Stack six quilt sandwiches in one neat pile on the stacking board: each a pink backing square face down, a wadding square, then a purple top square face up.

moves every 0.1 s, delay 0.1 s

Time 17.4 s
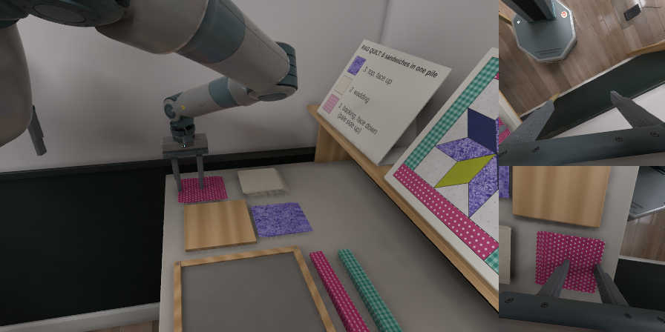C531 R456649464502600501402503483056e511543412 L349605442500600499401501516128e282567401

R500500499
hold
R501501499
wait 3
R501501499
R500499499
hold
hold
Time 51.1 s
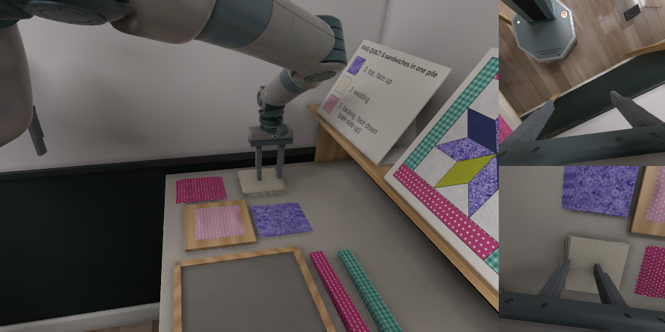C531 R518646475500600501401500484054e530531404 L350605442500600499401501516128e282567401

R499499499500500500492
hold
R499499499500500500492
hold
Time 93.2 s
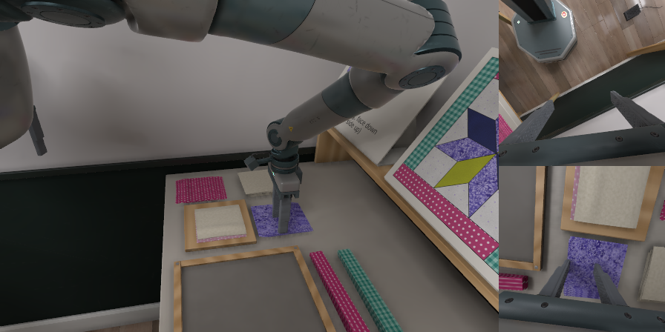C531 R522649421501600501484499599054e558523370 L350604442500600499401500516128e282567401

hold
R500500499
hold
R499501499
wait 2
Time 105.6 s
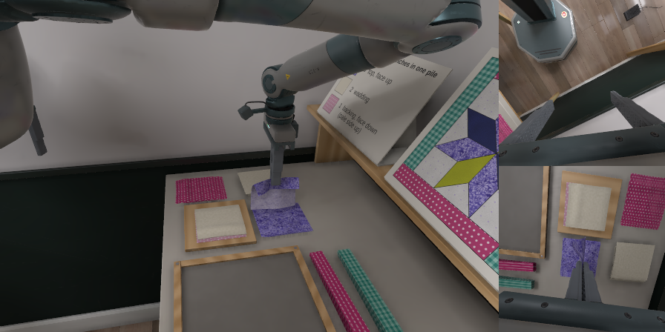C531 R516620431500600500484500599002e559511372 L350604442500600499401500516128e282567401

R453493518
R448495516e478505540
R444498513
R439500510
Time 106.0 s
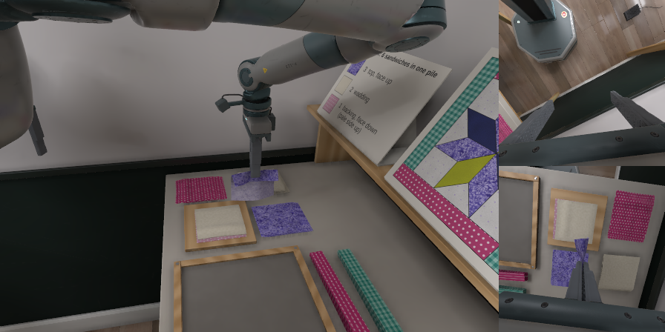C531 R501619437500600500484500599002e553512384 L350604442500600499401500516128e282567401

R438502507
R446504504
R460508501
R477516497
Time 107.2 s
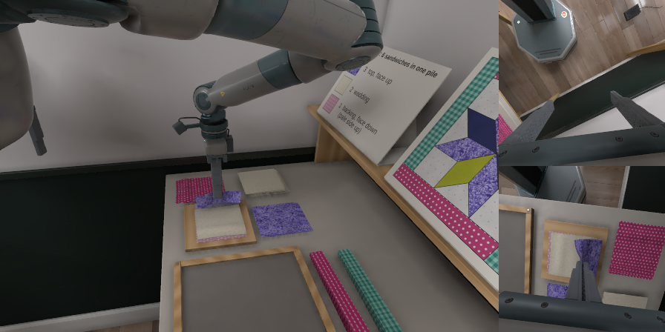C531 R480635429502599489484511598002e541525396 L349605442500600499401501516128e282567401

R503520472492500498500
R503518478495500499500
R502516485
R502514490503500501500
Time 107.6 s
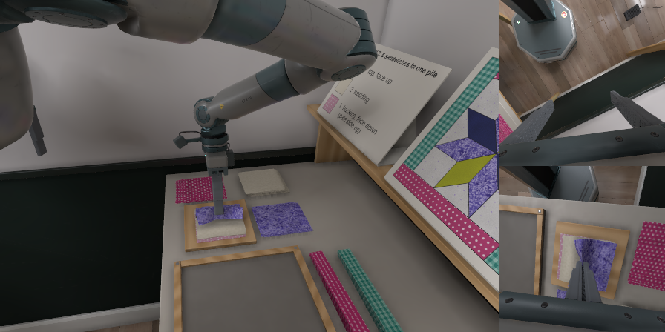C531 R482641421504598481484520597002e540529396 L350605442500600499401501516128e282567401

R501512494509500501500
R501509494514500502500
R501506494516500503500
R500502496513500502500
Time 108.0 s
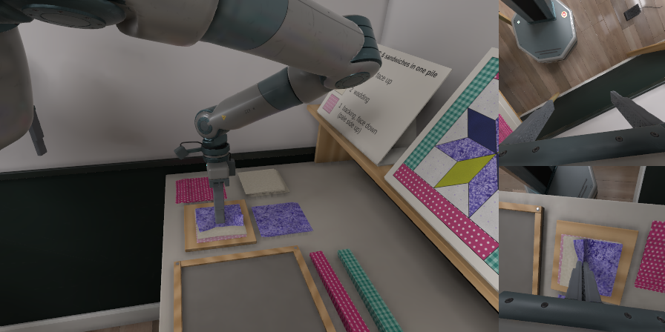C531 R482645419503599489484511598002e543531390 L350605442500600499401501516128e282567401

R500500497
hold
hold
hold
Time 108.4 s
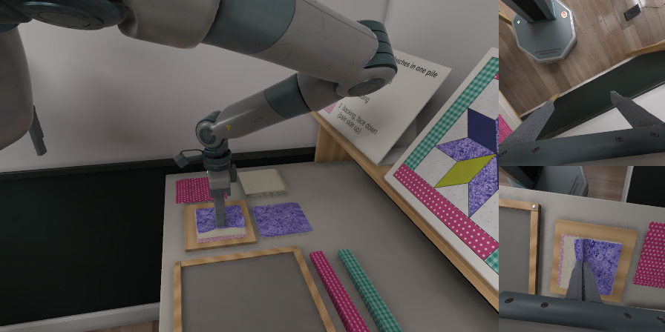C531 R482646418501600498484502599002e545531387 L350604442500600499401501516128e282567401

hold
R500499499
hold
hold
R501499499
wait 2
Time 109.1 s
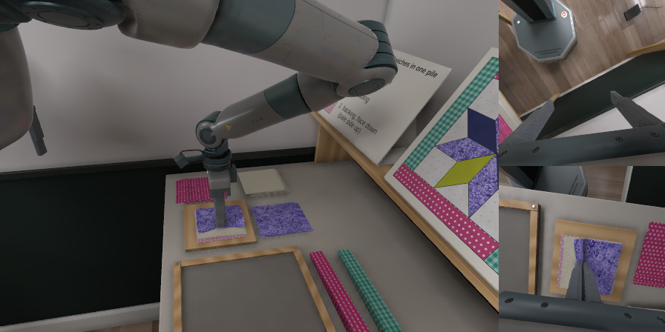C531 R482646418501600498484502599002e545531387 L350605442500600499401501516128e282567401

hold
R499499499501500501500
R499499498
R498499497
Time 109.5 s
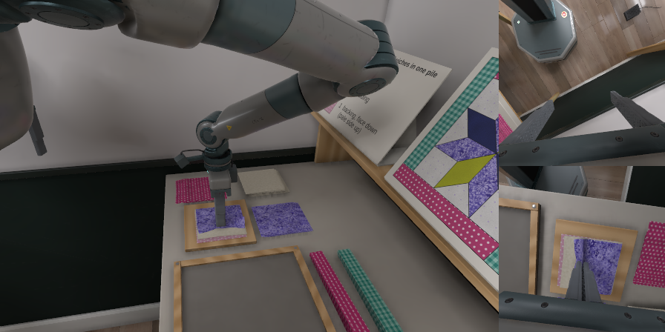C531 R482646418501600499484501599002e546531386 L350605442500600499401501516128e282567401

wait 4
R500500499
hold
R499501499
hold
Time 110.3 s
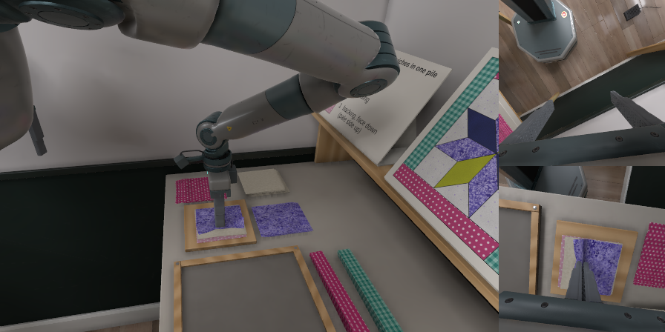C531 R482646417501600499484501599002e546532386 L350605442500600499401501516128e282567401

hold
R499501500
hold
R500501499
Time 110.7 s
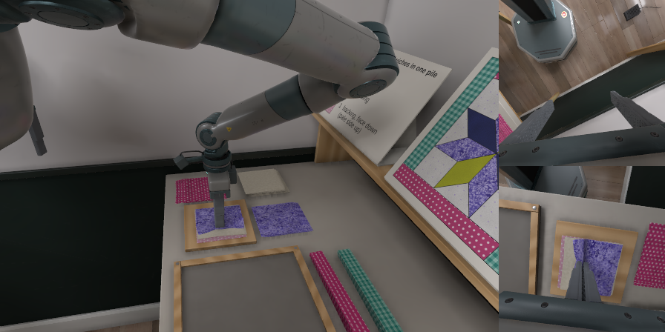C531 R482646418501600499484501599002e545532386 L350605442500600499401501516128e282567401

Re498498503
R500499499
hold
hold
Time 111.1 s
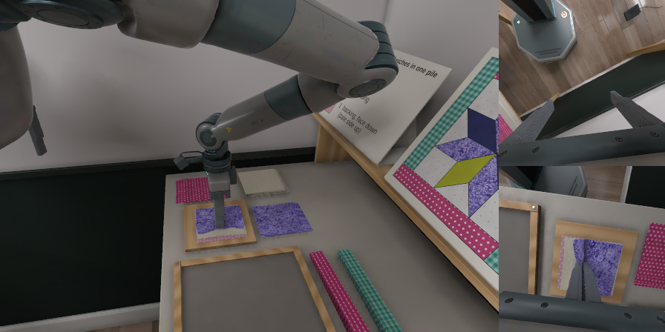C531 R482646417501600499484501599002e545531387 L350604442500600499401501516128e282567401

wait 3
R500499497
R500499495500500500508
R501500493
R501500493500500500509
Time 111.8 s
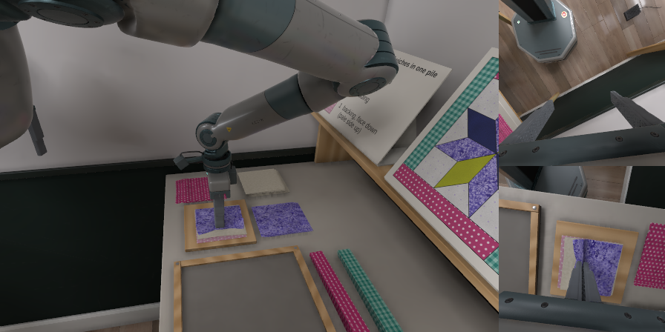C531 R482646417501600499484501599010e546531386 L350605442500600499401501516128e282567401

R501500492
R501500492500500500508
R502500492
R502500492500500500508
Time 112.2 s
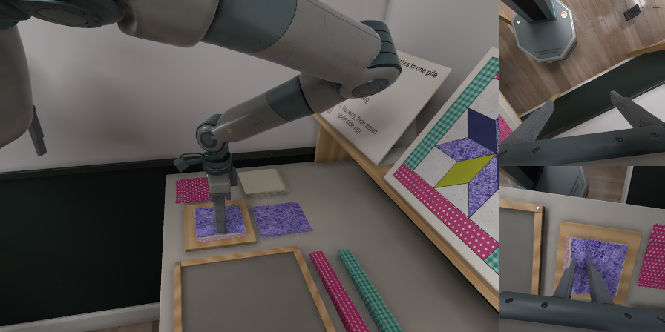C531 R482646415500600499484501599027e546531385 L350605442500600499401501516128e282567401

hold
R500499496
R499496497
R499492498
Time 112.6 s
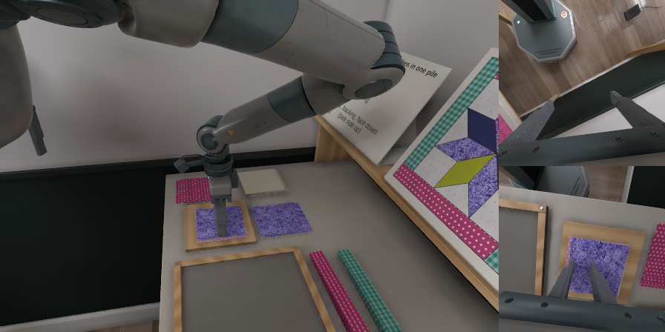C531 R483646413500600499484501599035e547531384 L350605442500600499401501516128e282567401

R499484499
R500479499
R500481499
hold
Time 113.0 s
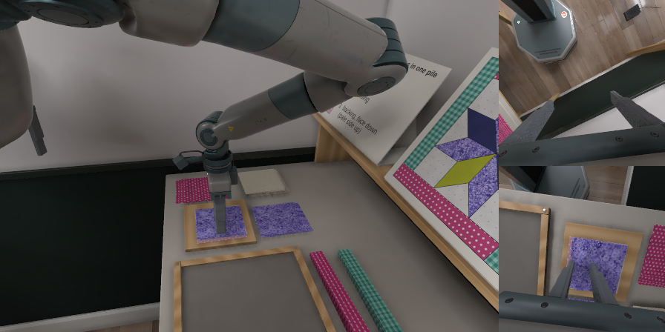C531 R482642413500600499483501599035e549529383 L350605442500600499401501516128e282567401

hold
hold
hold
R494499512501500499506
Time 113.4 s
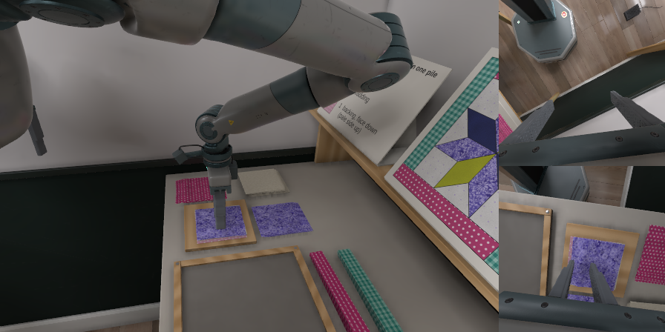C531 R482640413500600499484501599035e549528383 L350605442500600499401501516128e282567401

R488499525501500499513
R482499539
R480499548501500500505
R477499553
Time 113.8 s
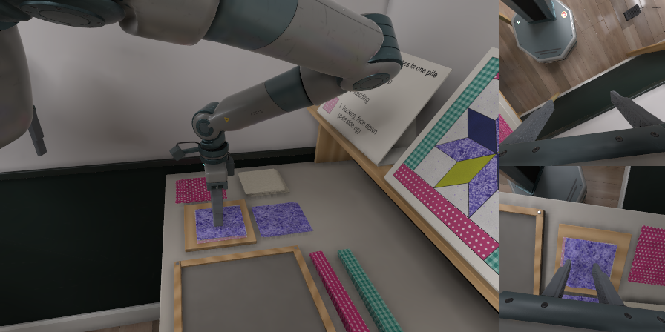C531 R479640421501600500484501599053e544529390 L350604442500600499401500516128e282567401

R475498557
R473499557
R471502558
R470508556
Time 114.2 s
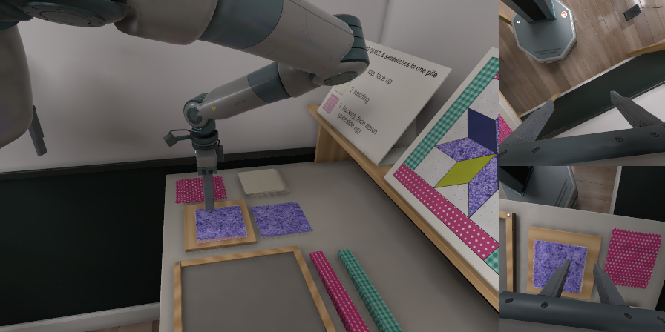C531 R471640439501600500484500599053e533531402 L350605442500600499401500516128e282567401

R471514553501499500504
R477520540
R485523526501500500497
R493518512
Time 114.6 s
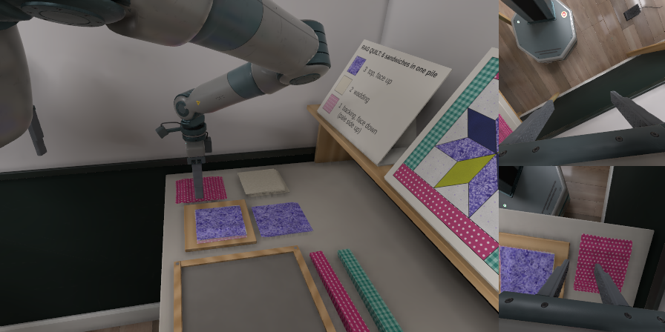C531 R462645454501600500483500599056e520535410 L349605442500600499401501516128e282567401

R498510505
R499504501
hold
hold
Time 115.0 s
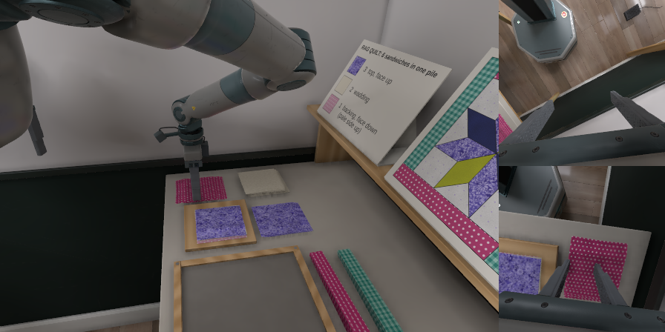C531 R461649457501600500483500599054e518537411 L349605442500600499401501516128e282567401

hold
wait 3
R500499500
R500500500
R499500501
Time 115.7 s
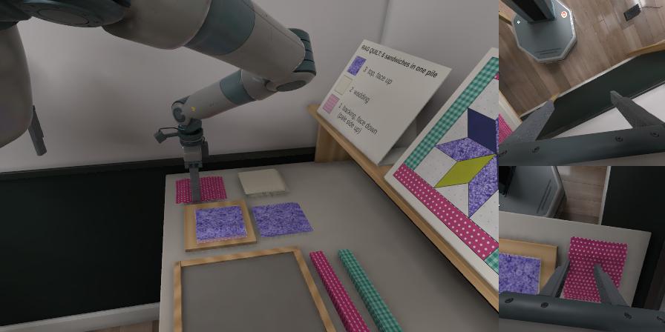C531 R461649457501600501483500599054e518537411 L349605442500600499401501516128e282567401

Re496499504
R499500500
R500500500
R500501499
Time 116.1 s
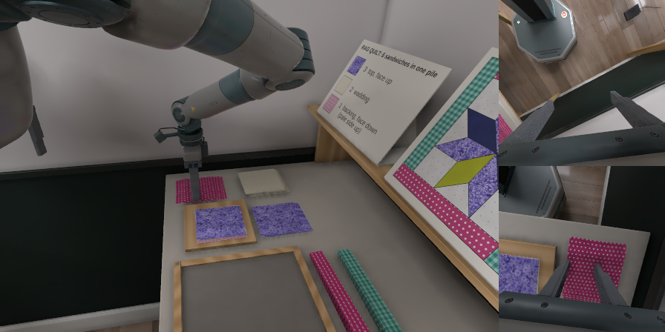C531 R461649457501600501483500599054e518537412 L349605442500600499401501516128e282567401

hold
hold
hold
R500500499
R500501499
R500499499
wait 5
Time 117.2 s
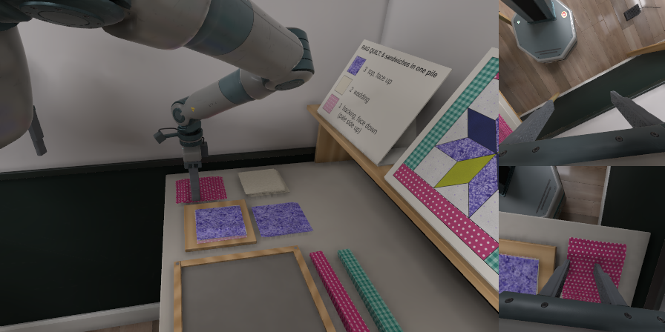C531 R461649457501600501483500599054e518537412 L349605442500600499401501516128e282567401

R500499499500500500490
R500499499500500500490
hold
hold
R500500499501500500491
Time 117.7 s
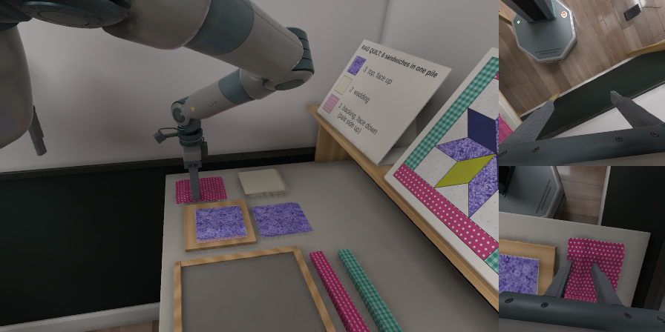C531 R461649457501600500483500599044e518537412 L349605442500600499401501516128e282567401

hold
hold
R501499499500500500503
hold
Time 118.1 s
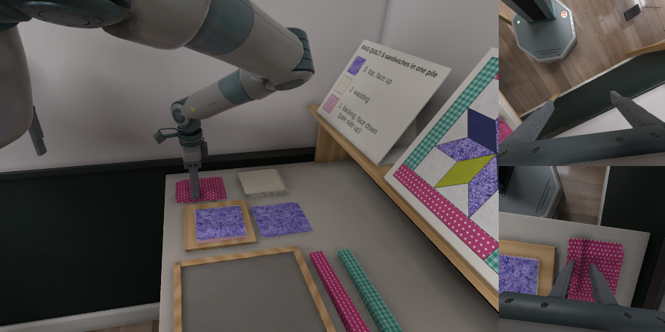C531 R461649457501600501483499599035e518537412 L349605442500600499401501516128e282567401

R501499499500500500490
R500500499500500500490
hold
hold
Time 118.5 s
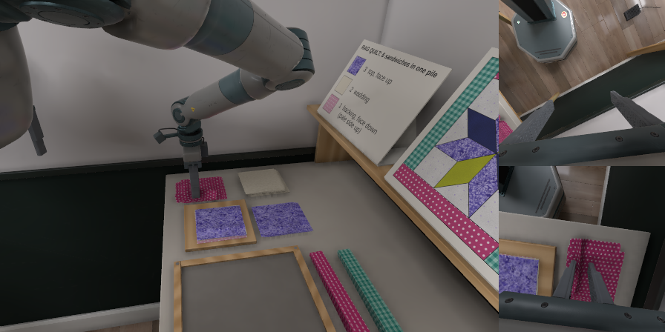C531 R461649457501600501483499599028e518537412 L349605442500600499401501516128e282567401

R500499499500500500490
R500499499500500500490
hold
hold
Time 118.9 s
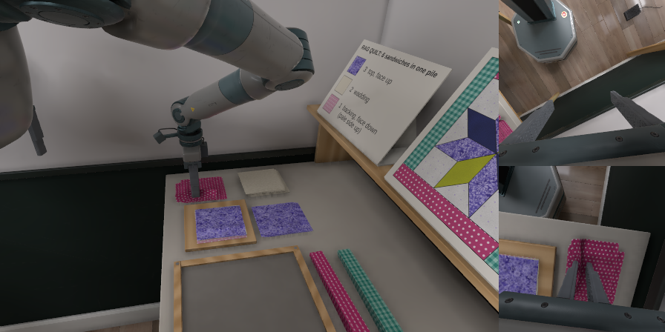C531 R461649457501600501483499599018e518537412 L349605442500600499401501516128e282567401

R500500499500500500491
hold
hold
hold
R501499499500500500495
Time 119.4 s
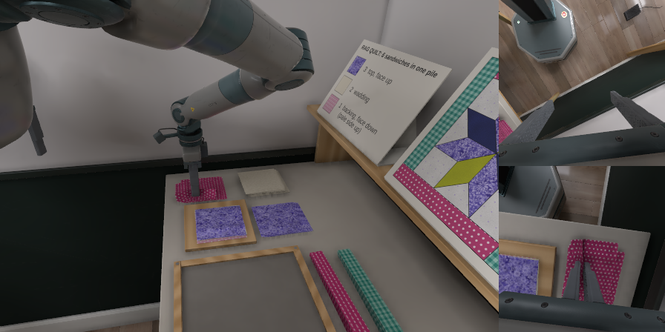C531 R461649457501600501483499599008e517537412 L349605442500600499401501516128e282567401

hold
hold
hold
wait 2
R499491499
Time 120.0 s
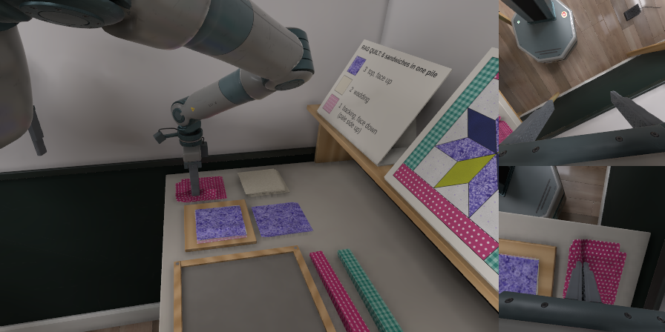C531 R461649457501600501483500599002e518537412 L349605442500600499401501516128e282567401

R499481500
R498470501
R498463503500499501500
R499459504
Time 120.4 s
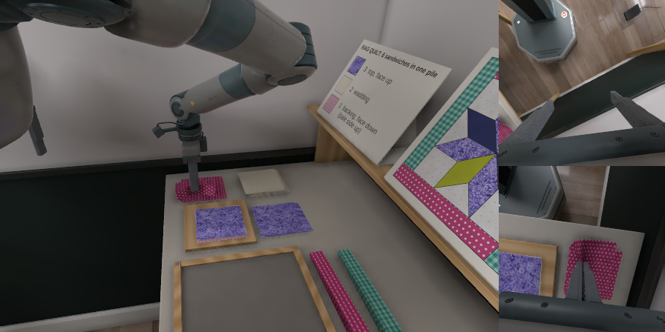C531 R460642458501600501483499599002e520533412 L349605442500600499401501516128e282567401

R499457505
R499457505
R500459505
R500462504
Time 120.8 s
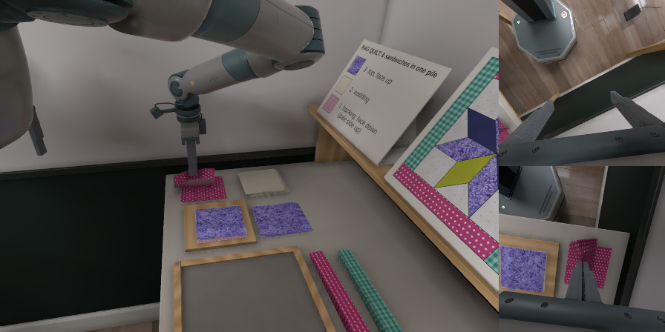C531 R460629460500600501483499598002e523526413 L349605442500600499401501516128e282567401

R500467504
R499477502
R500487501
hold
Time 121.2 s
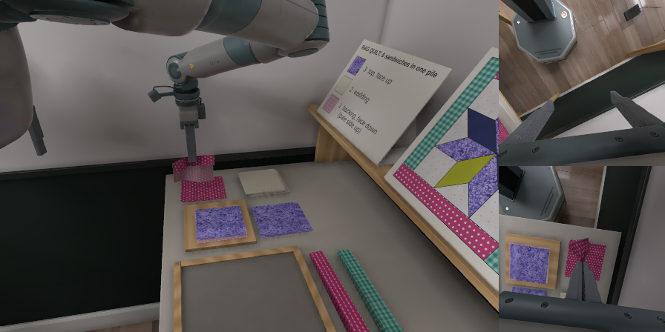C531 R460621461500600501483499598002e524521414 L349605442500600499401501516128e282567401

hold
hold
hold
R500499499
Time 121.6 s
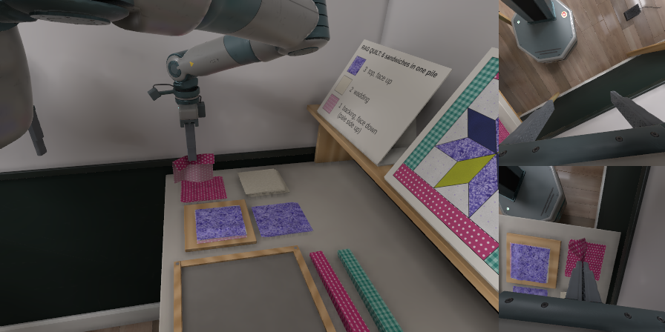C531 R460621461500600501483499598002e524521414 L349605442500600499401501516128e282567401

hold
hold
hold
hold
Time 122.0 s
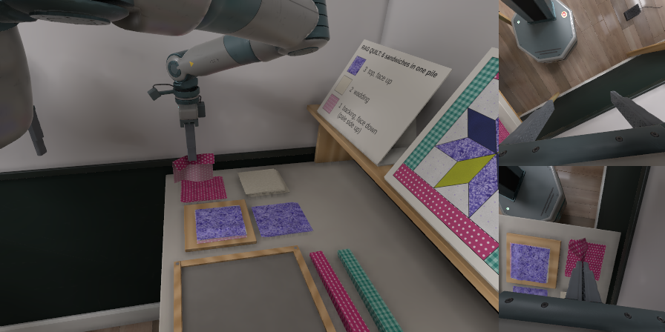C531 R460621461500600501483499598002e524521414 L349605442500600499401501516128e282567401

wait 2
R506497490499500499500
R511495481497500499500
R517493471495500499500
R519493465494501499500e518492488
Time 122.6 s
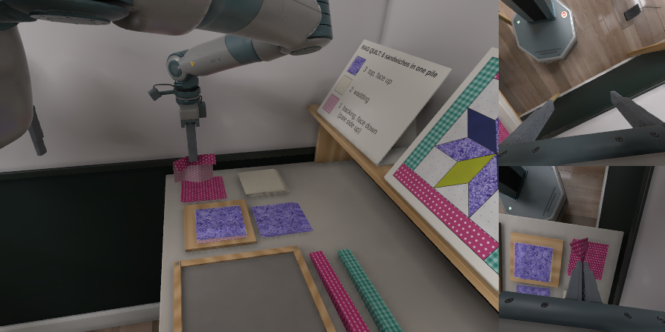C531 R462620457501600499483502598002e526520412 L349605442501600499401501516128e282567401

R521493460493500499500
R522493457492500499500
R523494453491500498500
R523495450490500498500
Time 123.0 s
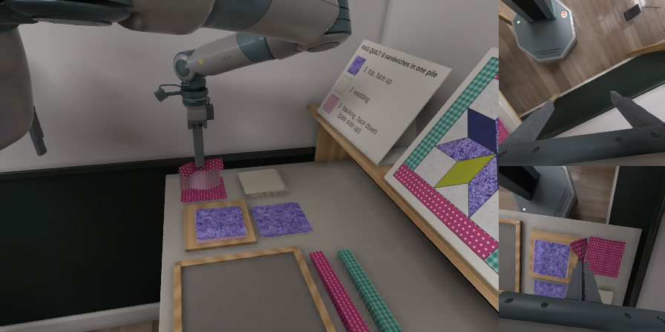C531 R469618444502600491483509598002e533518407 L349605442500600499401501516128e282567401

R523497447490500498500
R523498445489500498500
R524501441488500498500
R524502439488500498500e519499478
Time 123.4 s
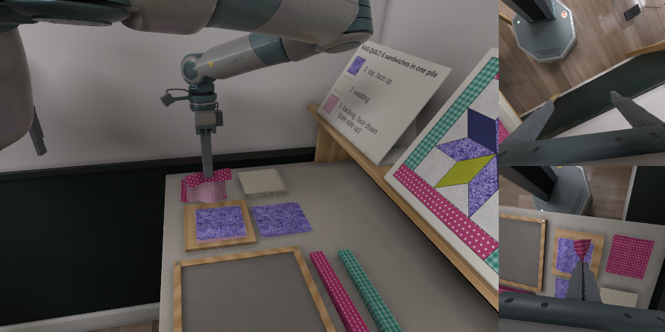C531 R476617428505598481483520597002e540517400 L349605442501600499401501516128e282567401

R522504441488500498500
R518504446490500498500
R514506457492500499500
R509508469494500499500
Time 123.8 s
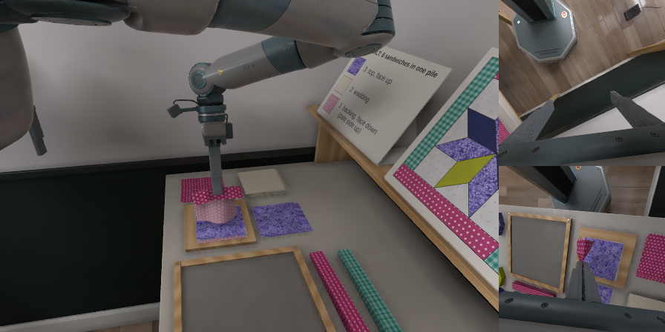C531 R483619410507595470484531594002e546518393 L350604442500600499401501516128e282567401

R505515481
R502523490
R500527498
R499527506
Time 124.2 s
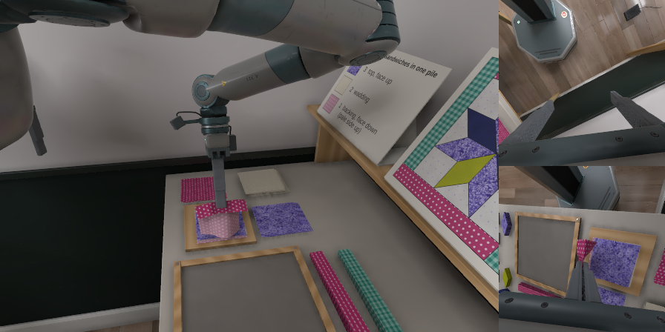C531 R484625406507594466484534593002e545521392 L350605442500600499401501516128e282567401

R498527514
R497529521
R496532527
R495533530e477517519
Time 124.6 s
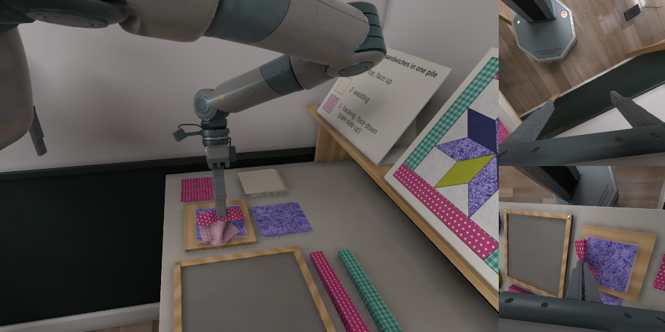C531 R483634412507594466484535592002e541527396 L350604442500600499401501516128e282567401

R495528530
R495522527
R496514523
R497508518
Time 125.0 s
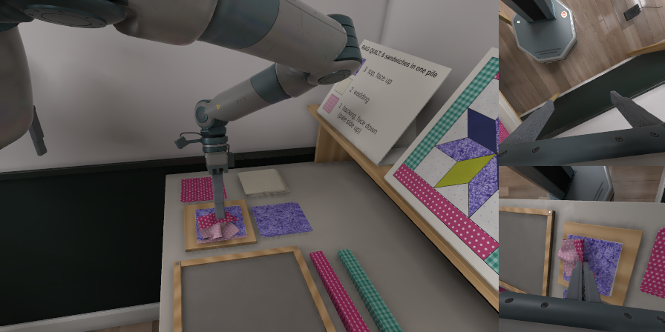C531 R482642421507594466484535592002e534531401 L349605442500600499401501516128e282567401

R498504512
R499501506501500500500
hold
hold
